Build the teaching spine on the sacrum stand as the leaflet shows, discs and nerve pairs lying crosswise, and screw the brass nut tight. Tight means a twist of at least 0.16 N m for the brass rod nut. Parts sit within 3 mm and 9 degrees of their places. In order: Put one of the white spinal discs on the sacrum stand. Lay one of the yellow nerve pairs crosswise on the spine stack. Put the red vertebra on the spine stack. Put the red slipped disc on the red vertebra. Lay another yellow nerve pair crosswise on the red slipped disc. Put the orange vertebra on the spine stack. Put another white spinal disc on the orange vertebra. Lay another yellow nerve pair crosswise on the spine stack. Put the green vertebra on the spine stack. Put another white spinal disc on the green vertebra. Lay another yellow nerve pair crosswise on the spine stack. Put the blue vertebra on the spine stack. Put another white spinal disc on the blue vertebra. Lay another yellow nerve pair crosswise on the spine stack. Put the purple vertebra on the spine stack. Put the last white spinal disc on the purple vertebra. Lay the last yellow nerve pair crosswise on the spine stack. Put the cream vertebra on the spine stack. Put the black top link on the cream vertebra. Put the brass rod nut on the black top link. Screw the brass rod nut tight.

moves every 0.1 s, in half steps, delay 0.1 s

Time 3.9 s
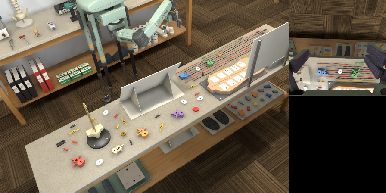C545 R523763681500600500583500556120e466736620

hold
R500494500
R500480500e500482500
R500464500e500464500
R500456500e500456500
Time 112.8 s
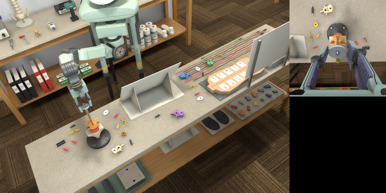C545 R392742478505599491414500449044e357720562

R496534503472500481500
R496534503471500479500
R497536505471500479500
R497536505472500481500
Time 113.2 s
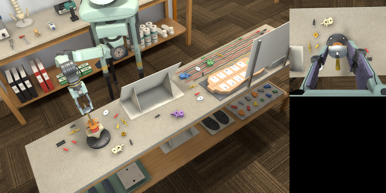C545 R391750479518593469414500450044e344732574

R496538503470500482500
R496538503469500480500
R497536505471500479500
R497540505472500481500
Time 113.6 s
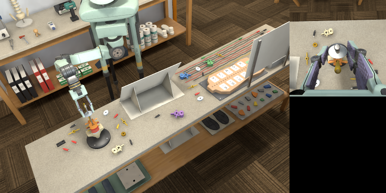C545 R391758480530581449414501450044e335750586

R496552503474500483500
R496560503476500484500
R498562502484500489500
R498554502
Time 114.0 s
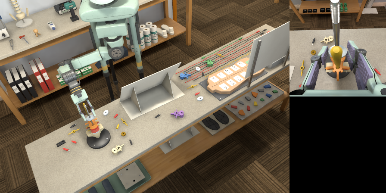C545 R390769481539565435414502450045e334770596

R500536500
R500520500500500500500
R500510500
hold
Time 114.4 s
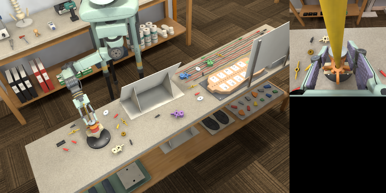C545 R390776481540564434414502449044e334774598

hold
hold
R500500500500500500511
hold
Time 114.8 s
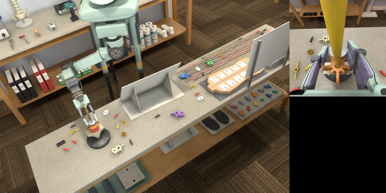C545 R390776481540564434414502449046e334774598

hold
hold
R495494507
R489482516
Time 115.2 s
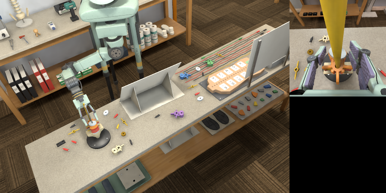C545 R390776481540564434414502449055e334774598

R478466533
R468450551
R457450558505498503504
R446470554514498507500
